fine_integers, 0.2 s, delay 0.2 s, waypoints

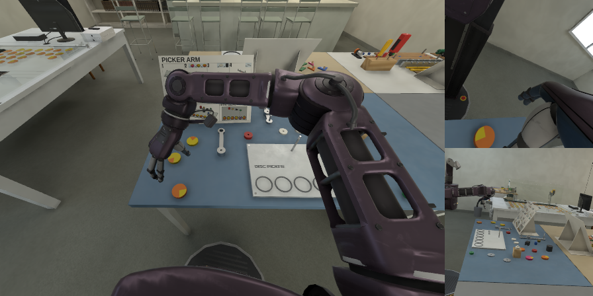R 315 188 171, 0 0 -100, -88 47 0, 81, tips 13 -11 103, 20 89 104, 5 90 105, -8 33 56, -18 33 50. Base. Camera 124 19 513, 62 12 -78, 19 -98 0
31456,18846,17071,16112,-26963,47,8060,1271,-1062,10321,1983,8894,10430,528,8969,10525,-847,3349,5586,-1836,3282,5031,0,0,0

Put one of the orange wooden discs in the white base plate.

31532,18453,17071,16109,-26974,-18,8060,1252,-1034,10329,1989,8900,10427,533,8969,10525,-849,3354,5503,-1820,3282,5024,-719,2154,108
